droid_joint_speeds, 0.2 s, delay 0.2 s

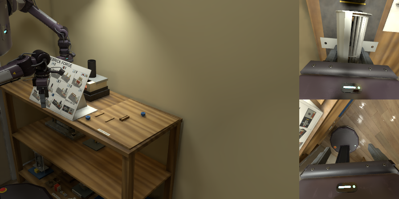R joints -22 8 -24 133 -5 -109 30, 288 -107 187, 0 0 -100, 0 -100 0, 110. L joints 84 83 -125 80 -49 6 39, 342 570 94, 0 0 -100, -77 -64 0, 58. Torso joints 929. Base. Camera 488 -1410 776, 21 89 -41, 98 -21 6

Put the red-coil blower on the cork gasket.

[0.00, 0.00, 0.00, 0.00, 0.00, 0.00, 0.00, 0.00, -0.03, -0.03, -0.01, -0.03, 0.03, 0.02, 0.01, 0.56, 0.000, 0.000, 0.000, 0.00]
